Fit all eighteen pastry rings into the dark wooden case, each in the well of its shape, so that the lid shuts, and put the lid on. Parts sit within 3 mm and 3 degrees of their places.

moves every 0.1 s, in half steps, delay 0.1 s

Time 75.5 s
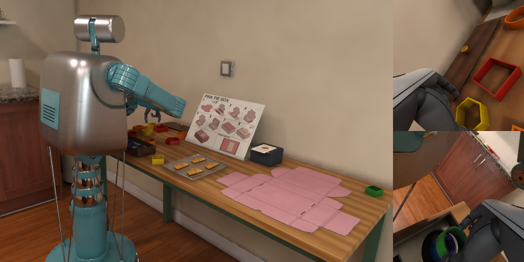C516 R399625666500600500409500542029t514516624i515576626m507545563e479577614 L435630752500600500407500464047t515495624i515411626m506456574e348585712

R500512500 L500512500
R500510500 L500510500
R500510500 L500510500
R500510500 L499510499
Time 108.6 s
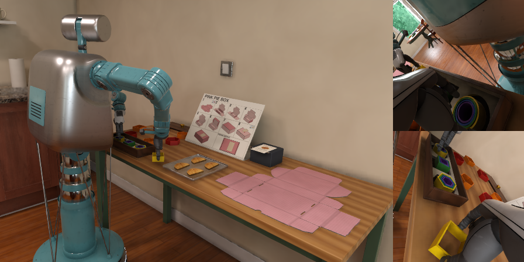C516 R461630600501600500488500599032t515513624i515577625m507543567e466538521 L399629666500600500466500594044t515494624i515413626m506457574e336571730

R464444537500472500500 L514462557500484500500
R441474560500468500500 L519484585500478500500
R429494576499466501500m500501498 L525498601500472500500e465478509
R427500581500466500500 L528500604499470499500e471480507
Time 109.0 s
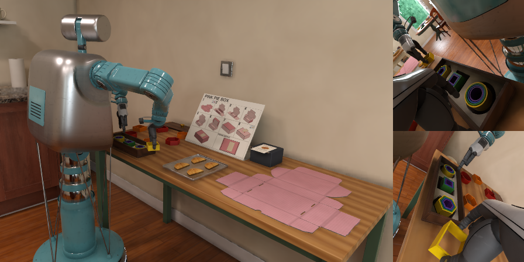C516 R452621610501600500468500595032t515513624i515577625m507543565e468539523 L403623680500600500454500589044t515494624i515413626m506457574e332566733

R426498582500466500500e553584590 L528502604500472500500
R424498580500466500500 L526502605500472500500
R427498581500466500500 L528502604500470500500
R427500578501468501500 L526504602501470499500
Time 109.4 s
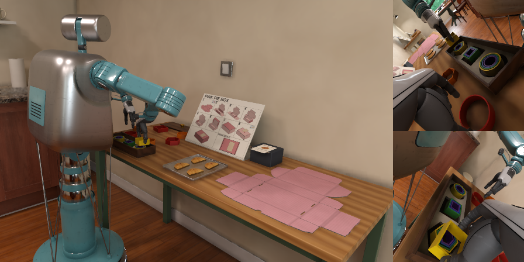C516 R436621627501600499445501584032t515513624i515577625m507544563e479557541 L409623702500600499436501577044t515494624i515413626m506457574e327562734

R433500572501472501500 L527502599501472499500
R439500564500478500500 L524502596501474499500
R448502556500486500500 L520510583503476500500
R456504547 L517522568501480501500
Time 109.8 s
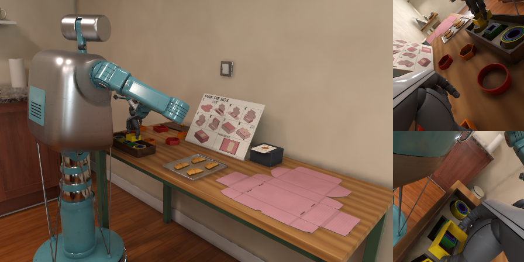C516 R423621642501600499431501572032t515513624i515577625m507544563e482570565 L414623723501600499422501563044t515494624i515413626m506457574e328562734

R470512532 L513526550500486500500e517504498
R481520517 L509524537501492499500
R491516508 L506514522501496499500
hold
